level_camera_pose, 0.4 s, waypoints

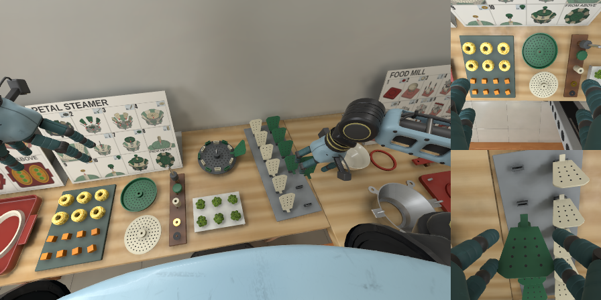R 270 483 257, -1 100 8, -99 0 -11, 55, tips 19 -35 131, 19 35 131, -19 38 131, -19 -38 131. L -366 318 193, 0 100 0, 99 0 15, 112, tips 19 66 131, 19 -66 131, -19 -66 131, -19 66 131. Base. Head -9 57. Camera 640, 0 84 54, 100 0 0
R567621314499600508401500489055t500500500i500500500m500500500r500500500 L409580298500600500599500515112t500500500i500500500m500500500r500500500 B500500500 E500500

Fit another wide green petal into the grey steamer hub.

R561618317502600506408500538055m500476496r500524496
